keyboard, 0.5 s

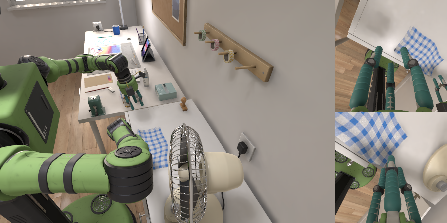R -96 675 475, 32 94 11, 95 -32 1, 26. L -166 593 763, 20 98 7, 96 -18 -21, 42. Camera 739, -1 65 76, 100 2 0

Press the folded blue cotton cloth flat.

R> d26 r23 s14 i11 q6 l3
